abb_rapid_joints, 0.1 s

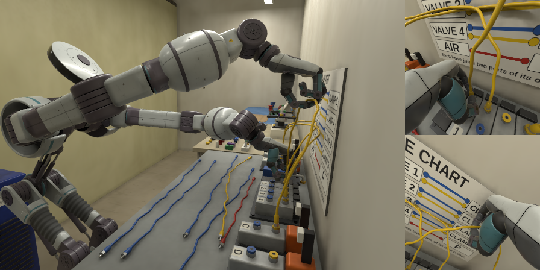R joints 142 18 -80 46 66 -66 31, 1087 -134 354, 26 0 -97, 97 -1 26, 0, tips 23 50 134, 28 64 136, 9 56 79. L joints 121 17 -77 66 41 -77 103, 1053 19 81, 32 -32 -89, -72 -70 -1, 0, tips 26 -43 134, 28 -70 135, 9 -56 79. Torso joints 281. Base. Camera 1027 -892 433, -30 93 -22, 95 32 1
T_ROB_R: MoveAbsJ [142.4,18.1,-79.7,46.1,65.6,-66.0,30.6], vmax, fine, tool0;
T_ROB_R: g_MoveTo 0.0;
T_ROB_R: Set_thumb [23.4,50.2,133.9];
T_ROB_R: Set_index [27.8,64.5,135.7];
T_ROB_R: Set_middle [9.0,55.7,78.6];
T_ROB_L: MoveAbsJ [121.3,17.5,-77.0,66.3,41.4,-76.5,102.7], vmax, fine, tool0;
T_ROB_L: g_MoveTo 0.0;
T_ROB_L: Set_thumb [25.6,-42.6,133.6];
T_ROB_L: Set_index [27.9,-70.0,135.0];
T_ROB_L: Set_middle [8.8,-55.9,79.1];
Set_torso [280.6];
Set_base [0.0,0.0,0.0];

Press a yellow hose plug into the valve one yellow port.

T_ROB_R: MoveAbsJ [142.4,18.0,-79.7,46.0,65.6,-66.0,30.6], vmax, fine, tool0;
T_ROB_R: g_MoveTo 0.4;
T_ROB_R: Set_thumb [25.3,57.6,130.2];
T_ROB_R: Set_index [29.8,57.3,132.2];
T_ROB_R: Set_middle [9.0,56.2,79.0];
T_ROB_L: MoveAbsJ [121.2,17.3,-77.0,66.1,41.3,-76.4,102.7], vmax, fine, tool0;
T_ROB_L: Set_thumb [27.6,-53.5,129.0];
T_ROB_L: Set_index [29.2,-60.9,129.9];
T_ROB_L: Set_middle [8.8,-55.1,79.7];
